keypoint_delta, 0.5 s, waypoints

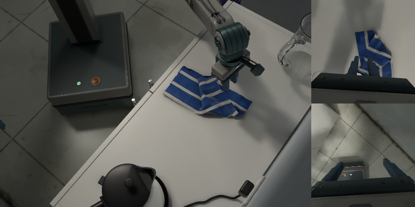R -701 1089 430, 0 100 0, -99 0 -11, 110. L 141 960 503, 7 99 -8, -75 -1 -67, 24. Camera 1839, -8 91 42, 100 9 0

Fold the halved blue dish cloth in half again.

R500500500500500500500501500 L481501534516502502462502530
